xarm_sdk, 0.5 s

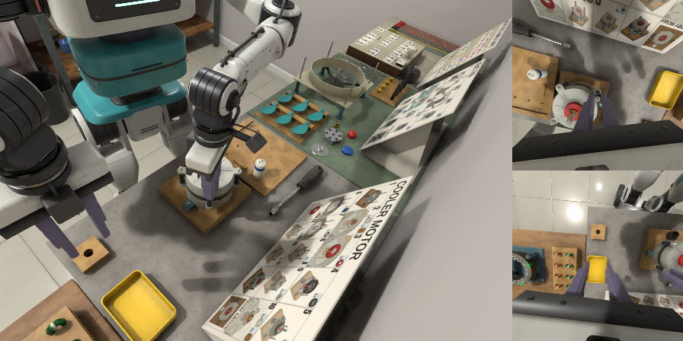R 521 -287 199, 0 0 -100, -13 99 0, 39. L 503 -42 122, 0 0 -100, 57 -82 0, 16. Base. Camera 815 -254 654, -43 48 -76, 62 77 13
right.set_servo_cartesian([521.3, -287.2, 199.3, 179.9, 0.1, -172.5])
right.set_gripper_position(262)
left.set_servo_cartesian([503.4, -42.3, 122.1, 179.9, 0.2, 34.8])
left.set_gripper_position(108)
base.move(0.0, 0.0, 0.0)

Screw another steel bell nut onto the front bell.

right.set_servo_cartesian([521.4, -287.0, 200.1, 179.9, 0.1, -172.5])
left.set_servo_cartesian([501.3, -41.4, 123.0, 180.2, 0.2, 100.6])
base.move(-0.1, 0.1, 0.0)
